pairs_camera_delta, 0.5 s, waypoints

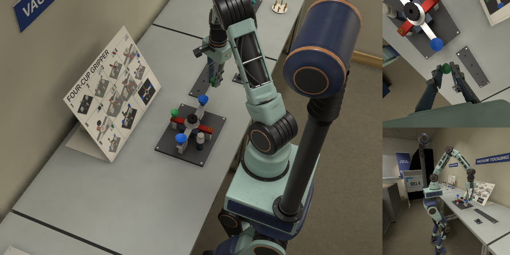R 85 -180 1843, -3 64 77, -71 -55 43, 24. Base. Camera 1424, 4 -65 -76

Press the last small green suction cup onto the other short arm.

position x=-11 y=+96 z=-105 rotation rx=-0.6 ry=+0.2 rz=-0.1 grip=-24 | base forward=+0 left=+0 turn_left=+0.0
